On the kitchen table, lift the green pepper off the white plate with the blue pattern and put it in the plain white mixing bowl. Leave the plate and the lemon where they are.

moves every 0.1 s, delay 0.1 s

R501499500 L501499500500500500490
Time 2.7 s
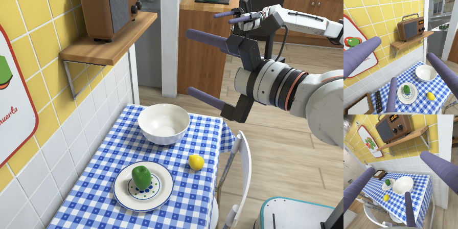C538 R549590507407507464464460584116e704606541 L513554363432507573573498569116e617587249

L500505501499500499500
L497514504497499497500
R501499499 L493527507494498495500
L489539510491497493500
L487546512489497491500
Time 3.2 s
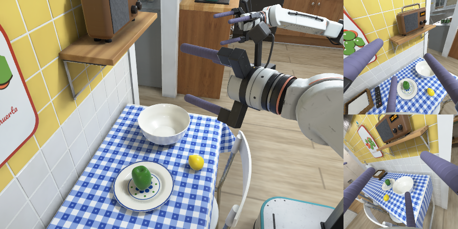C538 R549590507407507464464460584116e704606541 L509566366431519570571498571106e614584251

L487548512489497490500
L487550512489496490500
L487549512489496490500
L488549512488496490500
L488549511488496490500
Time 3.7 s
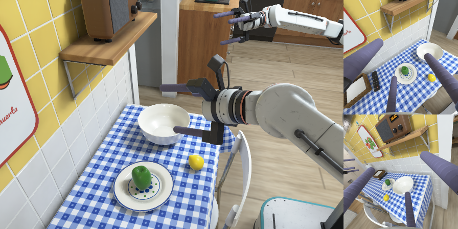C538 R549590507407507464464460584116e704606541 L501594373433546558566501575106e602572257

L487548511489496490500
L487549510489496490500
L488548510489497490500
L488548510489497490500
L487547510488496490500
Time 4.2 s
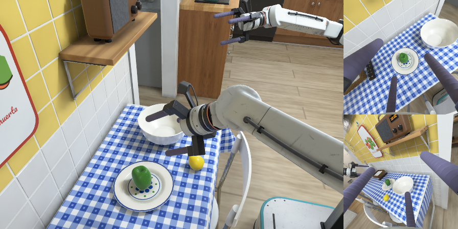C538 R549590507407507464464460584116e704606541 L493622380441569542561505579106e585560273

L487548509488496490500
L488548509489497491500
L488547509489497491500
L488545507489496491500
L488540506490497492500
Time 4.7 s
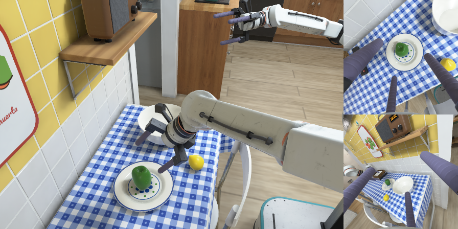C538 R549590507407507464464460584116e704607541 L486650385454586520557512581106e567558297

L490531504493498493500
L493522501495498495500
L497512499497499498500
L500503499
hold
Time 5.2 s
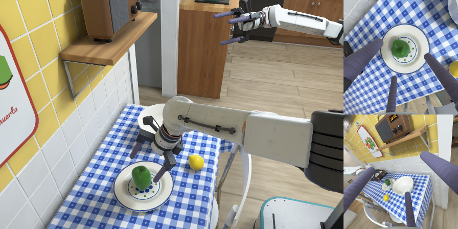C538 R549590507407507464464460584116e704607541 L482661386461591511556514581106e561561308

hold
hold
hold
hold
L501499498
L501499497
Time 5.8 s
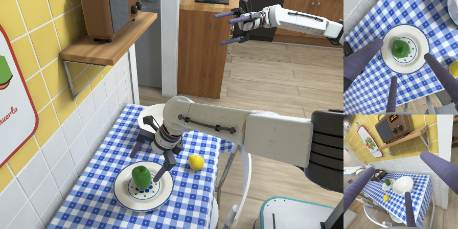C538 R549590507407507463464460584116e704607541 L482661386460591512556514581106e561561308

hold
hold
L500500500
L497506500
L494515500
L490526501
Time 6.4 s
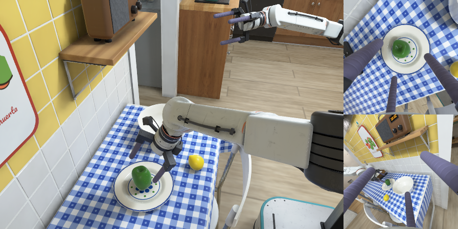C538 R550590507407507463464460584116e704607541 L481663386460591512556514581106e560563309

L486532502
L487531503
L489526503
L492519501
L495513500500500501460
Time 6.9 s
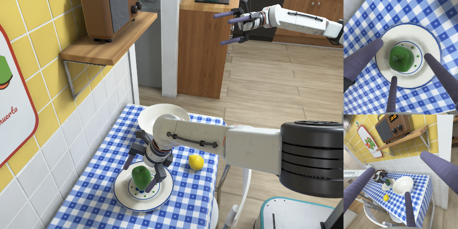C538 R549590507407507464464460584116e704607541 L474679388461591511557514581106e555573316

L497508500500500500460
L499504500501500500460
L500501499501500501460
L500499499500500501467
L500499499
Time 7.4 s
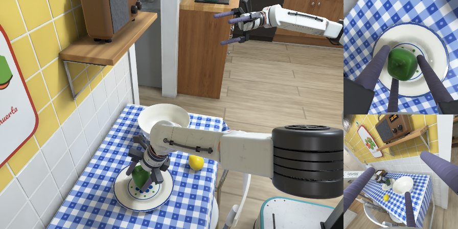C538 R549590507407507463464460584116e704607541 L472682388460591512556514581069e555575317

hold
hold
hold
L501493499
L501485500
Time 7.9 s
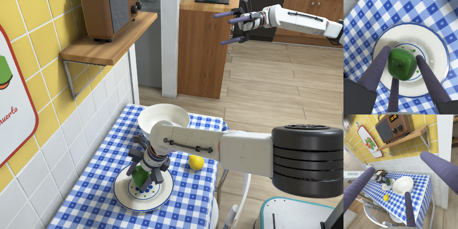C538 R549590507407507463464460584116e704607541 L472682388460591511556515581067e555575317

L501476501
L502469502
L503462507
L504459511
L506462517
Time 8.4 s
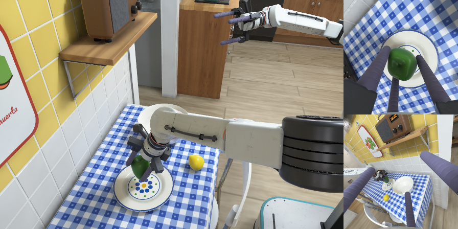C538 R549590507407507463464460584116e704607541 L473666391460591512556514581067e557566316

L507468520
L506478518
L504486514
L503493507
hold
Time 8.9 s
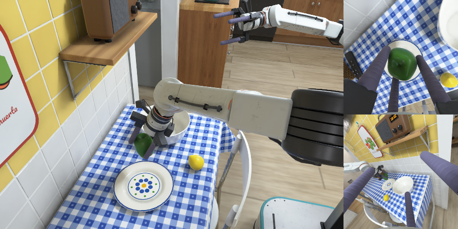C538 R549590507407507463464460584116e704607541 L475654401460591511556515581067e558560321

hold
L504499508500502500500
L507498521500504500500
L512498534500506500500
L515498544501507500500
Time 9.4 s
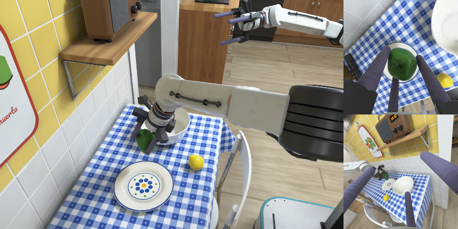C538 R549590507407507464464460584116e704607541 L477653407461591513560514579067e557560326

L517497549501508501500
L518497550501509501500
L518498550501510501500
L517500549500509501500
L515508548501509501500
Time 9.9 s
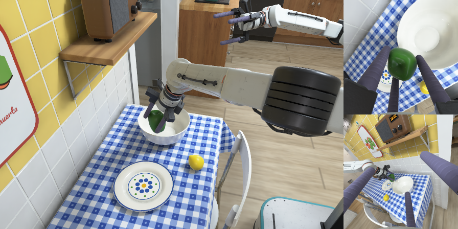C538 R549590507407507463464460584116e704607541 L486653435463591520572515568067e555563343

L513518544501509500500
L510529534501509500500
L506536524501508501500
L502537513
L499533505
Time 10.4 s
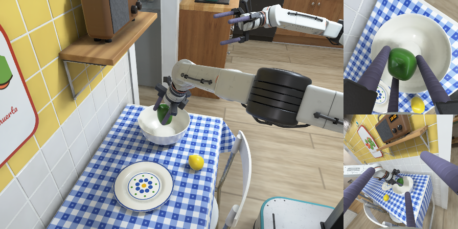C538 R549590507407507463464460584116e704606541 L491670456466591526582515556067e554576357

L498527500
L499522499
L500516499
L500509499
L500504498
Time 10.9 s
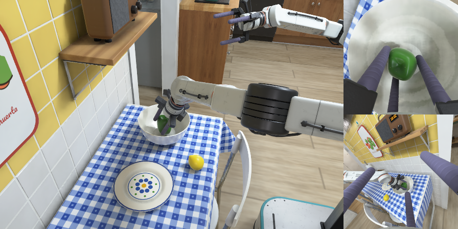C538 R549590507407507463464460584116e704606541 L491681457466590526582515556067e554584360

hold
hold
hold
L501500499500500500527
hold
hold
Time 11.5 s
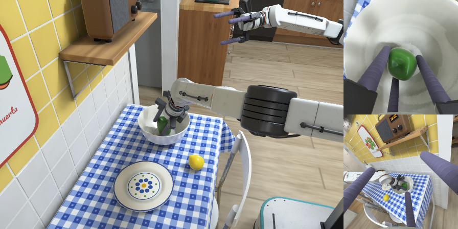C538 R549590507407507463464460584116e704606541 L490682457466590526582515556068e554584360

hold
hold
hold
L502494498
L504488496
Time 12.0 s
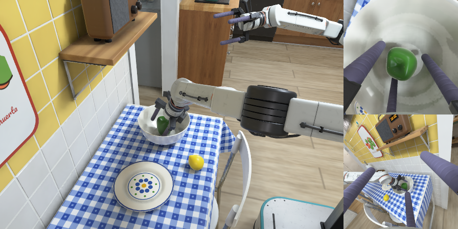C538 R549590507407507463464460584116e704606541 L491682457466590526582515556094e554584360

L508479493
L513469490
L515460488500501500522
L517456486
L518455486
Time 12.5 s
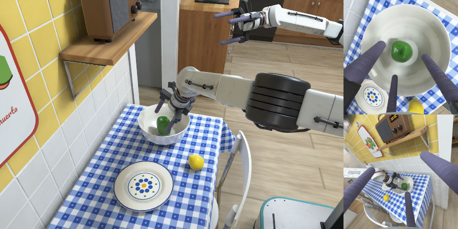C538 R549590507407507463464460584116e704607541 L497664451465590526582515555095e554569350

L517455487
L515461488e506474488
L512471491e506480492
L507483494
L503493497
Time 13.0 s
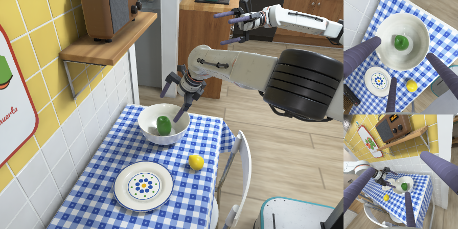C538 R550590507407507463464460584116e704607541 L504646446466590526582515555116e557556342

hold
hold
hold
hold
hold
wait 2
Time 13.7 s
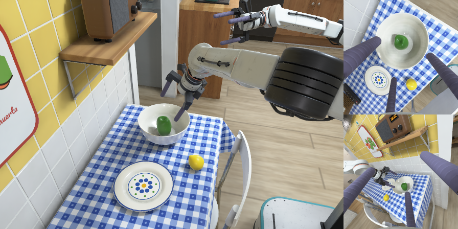C538 R549590507407507463464460584116e704607541 L504646446466590526582515555116e557556342

hold
hold
hold
hold
hold
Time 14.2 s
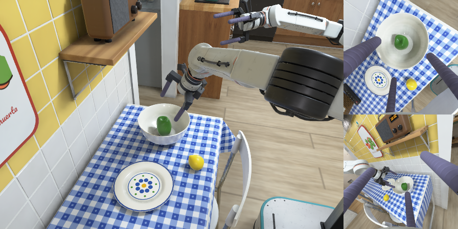C538 R549590507407507463464460584116e704607541 L504646446466590526582515555116e557556342

hold
hold
hold
hold
hold
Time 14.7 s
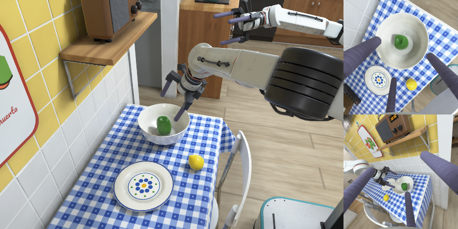C538 R549590507407507463464460584116e704607541 L504646446466590526582515555116e557556342

done
